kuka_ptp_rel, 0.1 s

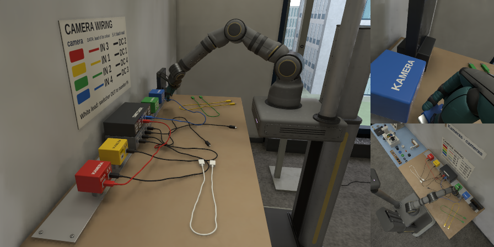R joints 22 55 16 79 106 -46 -28, 614 -194 66, 48 -1 -88, -20 -98 -10, 0, tips -3 35 101, 14 43 104, 6 38 52. Torso joints 593. Base. Camera 331 1072 495, 13 -90 -41, -99 -14 1

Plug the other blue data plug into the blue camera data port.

PTP_REL {A1 -0.77, A2 0.35, A3 -0.87, A4 0.44, A5 -0.27, A6 0.58, A7 1.17}
GRIP(0.4)
